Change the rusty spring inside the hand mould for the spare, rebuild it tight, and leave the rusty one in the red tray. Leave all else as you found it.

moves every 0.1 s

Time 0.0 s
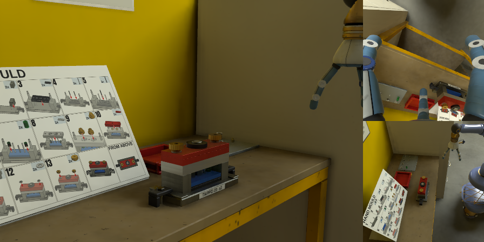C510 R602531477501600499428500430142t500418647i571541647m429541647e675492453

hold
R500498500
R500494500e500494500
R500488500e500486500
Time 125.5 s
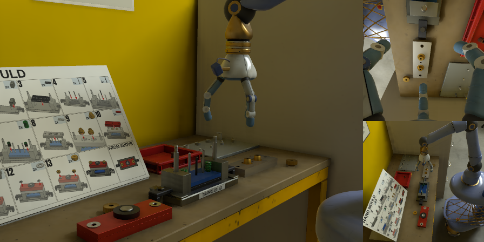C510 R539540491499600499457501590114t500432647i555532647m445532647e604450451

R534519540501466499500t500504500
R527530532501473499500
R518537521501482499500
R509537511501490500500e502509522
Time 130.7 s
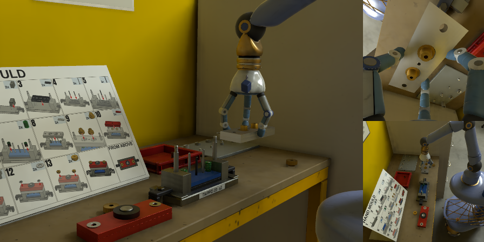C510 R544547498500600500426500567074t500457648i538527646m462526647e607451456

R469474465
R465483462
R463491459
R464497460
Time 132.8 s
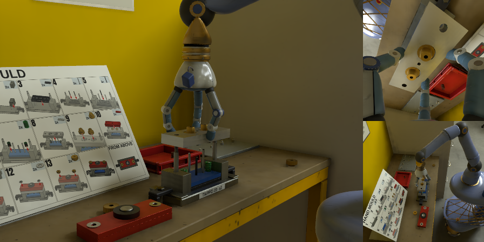C510 R511544462500600500426500567074t500457648i538527646m463526647e589456456

R500504500
R500503500
R501503500
R501504500
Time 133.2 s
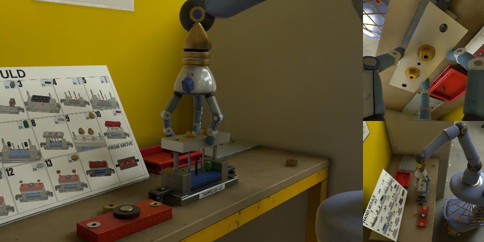C510 R512547462500600500426500567074t500457648i538527646m463526647e589456456

R500504500
R500503500e498503505
R501504500
R501503500
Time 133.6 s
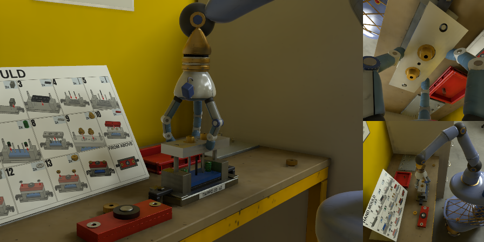C510 R511549462500600500426500567074t500457648i538526646m463526647e588457458

R501503500
R500504500
R500504500
R501503500
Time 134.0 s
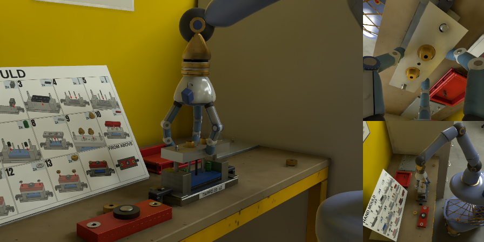C510 R511552462500600500426500567074t500457648i538526646m463526647e587458458

R501503500
R500503500
R500504501t500512498i502495500m497495499
R501503500t500520496i503491500m495492499
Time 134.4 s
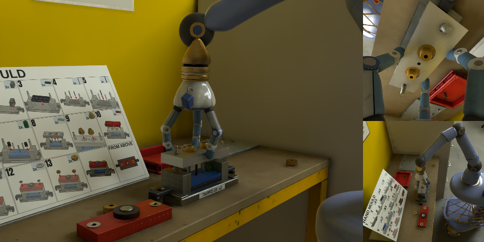C510 R511554462500600500425500567076t500457648i539527647m462527647e586458459

R501503500t500528493i504487499m494488498
R501504500t500535490i503482499m494483498
R500504500t500537487i502479497m495481497
R500504501t500539485i500478497m497480498
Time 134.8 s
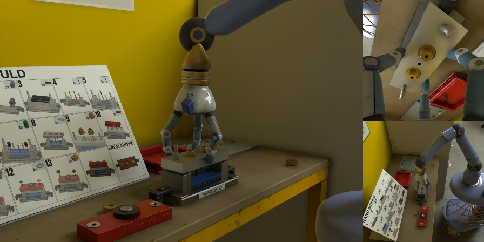C510 R511557462500600500426500567076t500458648i539528647m461527646e586459460

R500503501
R500504501
R500503501
hold
R500498501
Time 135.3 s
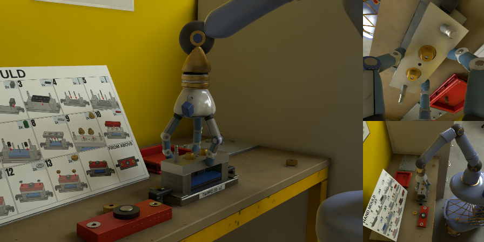C510 R512558462500600499426500567076t500459648i540528646m461528646e585459460

hold
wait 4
R499500501t500504499i500497500m500497500
R499499501t500499500i499500500m500500501
R500498501i501500500m499500500
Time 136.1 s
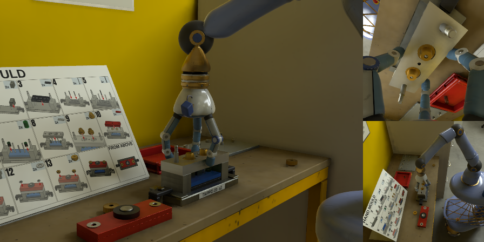C510 R511558462500600500426500567078t500455648i539529646m461528646e585459460

R500498500t500501500i502501500m498501500
R500498500t500500499i503501500m497501500
R500497500t500499500i504501500m497501500
R500492500t500489499i509502500m491502500
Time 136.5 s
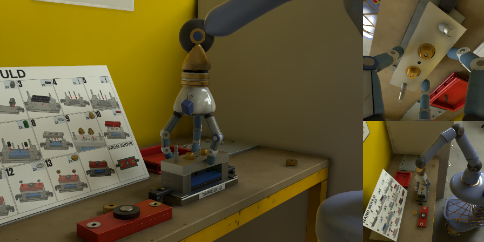C510 R511556462500600500426500567084t500454648i543530647m458530646e585459460

R500485500t500482498i513504500m487504500
R501475500t500482499i515505500m484505500
R500467499t500490500i510503500m490503500
R499469497t500497500i504500500m496500500
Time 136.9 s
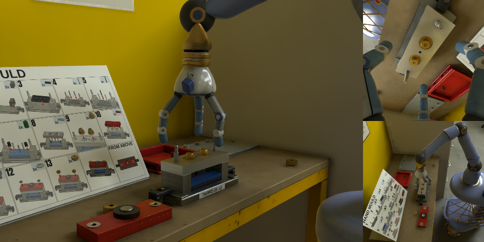C510 R511545462499600500426499567117t500435647i558534647m443534647e589456457

R495475493i499498500m501498500
R489486483
R482495473500501499500
R475499463
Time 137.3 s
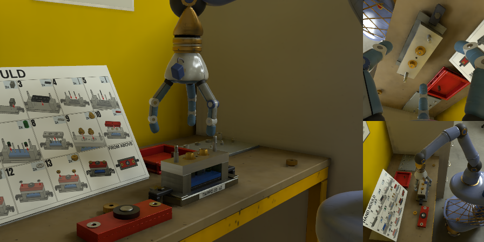C510 R505540452500600500426500567114t500436646i556532647m444532647e586456454

R471500456500502500500
R469500452e469514493
R468500450499501501500
R468504451499502501500
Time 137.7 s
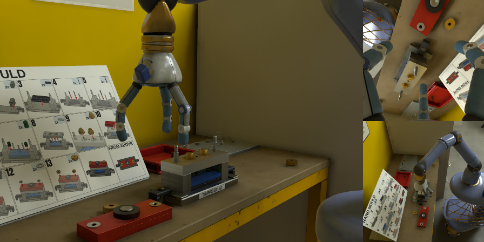C510 R491540431501600500428501569113t500436646i556532647m444532647e572463450

R469509452
R473520458500501501500
R479531468
R486536480
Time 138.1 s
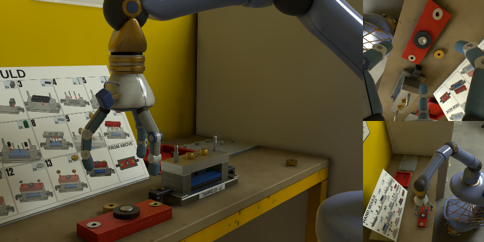C510 R481550414501600500429500570113t500435646i556532647m444532647e557472442

R493536490
R497528497e492510504
R499519499499500501500
R500510500
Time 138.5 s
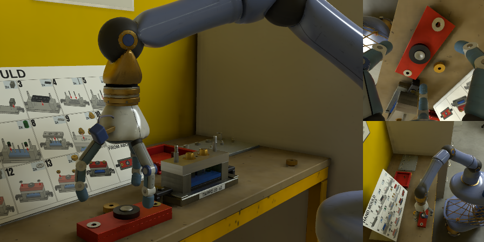C510 R479561413500600500429500570113t500435646i556532647m444532647e552477443

hold
hold
hold
hold
R501503501
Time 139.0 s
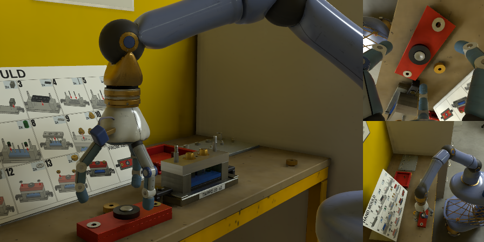C510 R479562413500600500429500570113t500435646i556532647m444532647e553477443

R501506501501501500500
R501511501
R501515501
R500516501
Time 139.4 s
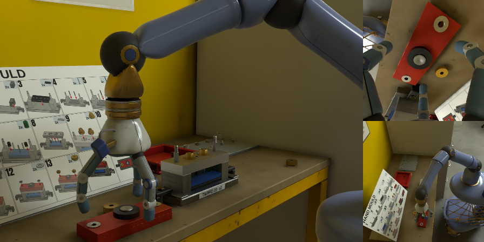C510 R480567413500600501430500571113t500435646i556532647m444532647e552478443

R500516500
R500513499
R500508500
hold
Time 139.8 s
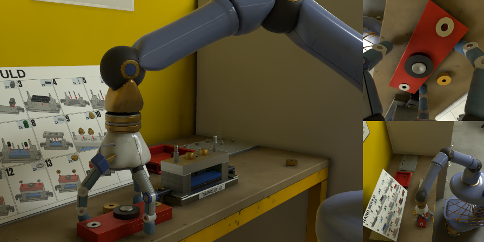C510 R480572413500600501430500571113t500435646i556532647m444532647e550480443

hold
R500500500
hold
Rt500510500i491495500m509495500
Rt500531500i483490500m517490500
hold
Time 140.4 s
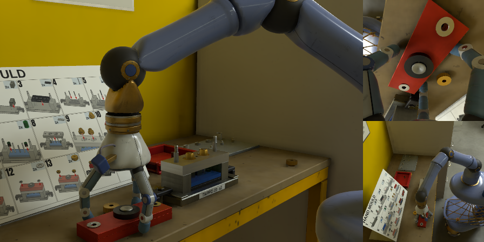C510 R480572413500600501430500571086t500454647i546527647m454527647e550480443

Ri490494500m513492500
Rt500520496i488491498m515489498
Rt500530491i485487497m518484497
Rt500537487i483484495m518481495
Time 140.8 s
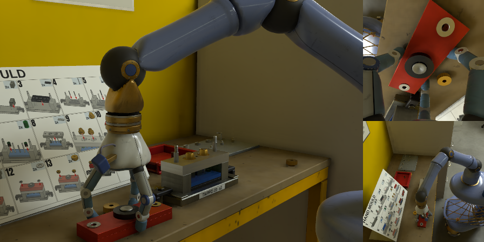C510 R480572413500600500429500571076t500457647i540527646m462528647e550480443

Rt500538486i483480495m516477494
Rt500537486i484475495m515472494
Ri487471494m514471493
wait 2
R500495500
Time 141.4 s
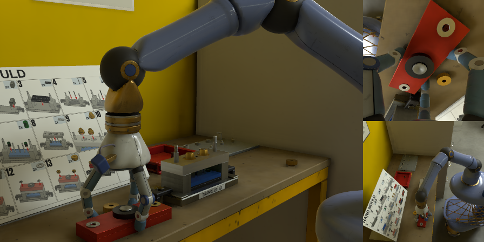C510 R480572413500600500430500571075t500458647i539527646m462527646e550480443

R500489500
R501480500
R502472501
R503463504
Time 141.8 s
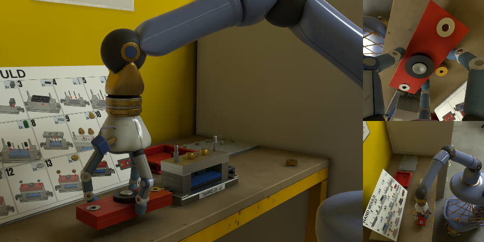C510 R480563414500600501430500571075t500458647i539527646m462527646e552477443

R506457508
R511455516500499500500
R516457524e524481513
R522464533
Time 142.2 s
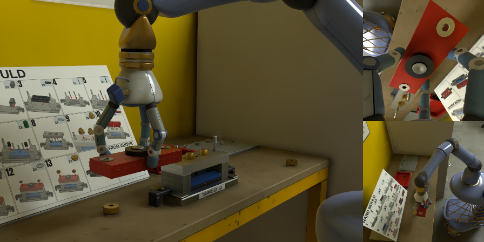C510 R485545422499600500429499570075t500458647i539527646m462527646e561469445

R527473540500499499500
R530484544500498499500
R531492547500498499500
R530496546
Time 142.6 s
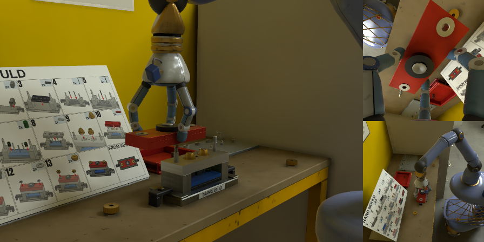C510 R498540441499600500427499568074t500458647i538526646m462527646e576460451

R529498544500499499500
R526498539500498499500
R522498533e519494507
R517498525e514496506
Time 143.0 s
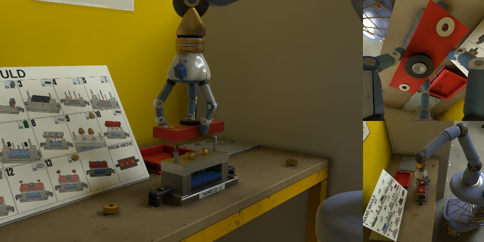C510 R509540457499600500426500567074t500457647i538526646m462527646e587456454

R513499519
R508503511
R504505505501499500500
R501503502
